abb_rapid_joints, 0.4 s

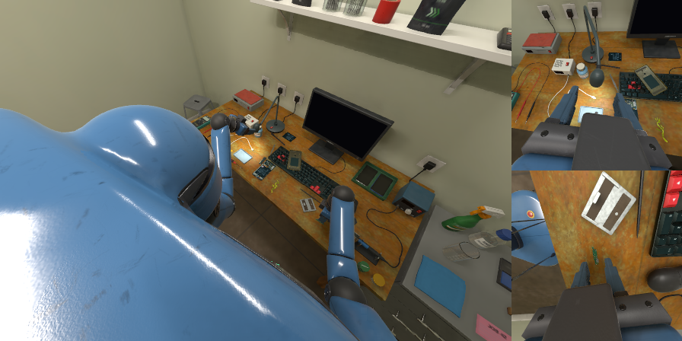R joints -30 25 71 0 -96 -67, 520 32 57, 0 0 -100, 99 11 0, 30. L joints 48 18 108 28 -82 -47, 533 567 277, 76 15 -63, 0 -97 -24, 66. Torso joints 685. Camera 82 52 851, 41 41 -81, 71 -70 0
T_ROB_R: MoveAbsJ [-29.5,24.7,71.1,-0.2,-95.8,-66.8], vmax, fine, tool0;
T_ROB_R: g_MoveTo 30.0;
T_ROB_L: MoveAbsJ [48.4,17.5,107.7,28.4,-81.7,-47.5], vmax, fine, tool0;
T_ROB_L: g_MoveTo 66.0;
Set_torso [685.1];

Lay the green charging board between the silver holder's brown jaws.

T_ROB_R: MoveAbsJ [-29.7,24.8,67.8,-0.2,-92.6,-66.5], vmax, fine, tool0;
T_ROB_R: g_MoveTo 22.0;
